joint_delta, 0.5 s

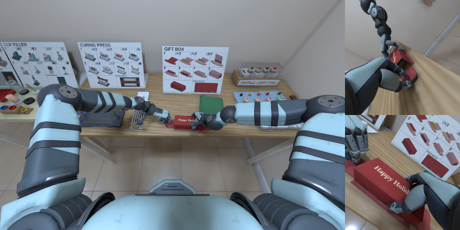R joints 108 42 50 121 32 33 -17, 483 -118 27, 0 31 -95, 100 -2 -1, 59, tips 12 4 104, 17 78 107, 4 75 105, -11 75 103. L joints 106 22 31 87 -17 -33 -94, 490 34 22, -2 -26 -97, 6 96 -26, 7, tips 12 -24 105, 13 -51 105, 5 -37 62, -9 -33 55. Torso joints 683. Base. Head 0 54. Camera 127 0 606, 58 0 -81, 0 -100 0

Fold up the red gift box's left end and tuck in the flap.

R498500500500496503496486t502544487i500484501m500484498r500495500 L502490508500503506510493t501492498i499500500m500500500r500500500 B500500500
